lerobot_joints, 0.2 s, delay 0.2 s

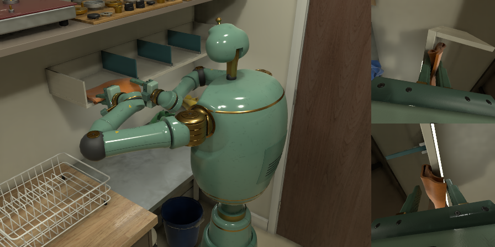R joints 86 6 -94 113 33 -130 47, 500 51 1283, 99 7 9, 9 1 -100, 55. L joints 92 63 -85 138 41 -87 18, 513 228 1290, 98 -5 -21, 21 -1 98, 12. Torso joints 437. Base. Camera -610 1098 1919, 54 -69 -48, -79 -61 -1
{"right_j1.pos": 85.9, "right_j2.pos": 6.3, "right_j3.pos": -93.8, "right_j4.pos": 113.2, "right_j5.pos": 33.4, "right_j6.pos": -129.6, "right_j7.pos": 47.2, "right_grip.pos": 50, "left_j1.pos": 92.2, "left_j2.pos": 63.3, "left_j3.pos": -85.2, "left_j4.pos": 138.1, "left_j5.pos": 41.4, "left_j6.pos": -86.7, "left_j7.pos": 18.3, "left_grip.pos": 11, "t1.pos": 437.1, "forward.pos": 0.0, "left.pos": 0.0, "turn_left.pos": 0.0}

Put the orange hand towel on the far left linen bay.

{"right_j1.pos": 85.4, "right_j2.pos": 6.0, "right_j3.pos": -92.4, "right_j4.pos": 115.7, "right_j5.pos": 34.6, "right_j6.pos": -133.5, "right_j7.pos": 47.5, "right_grip.pos": 44, "left_j1.pos": 92.5, "left_j2.pos": 63.4, "left_j3.pos": -85.1, "left_j4.pos": 138.0, "left_j5.pos": 41.8, "left_j6.pos": -86.8, "left_j7.pos": 18.2, "left_grip.pos": 6, "t1.pos": 435.5, "forward.pos": 0.2, "left.pos": 0.1, "turn_left.pos": 0.0}
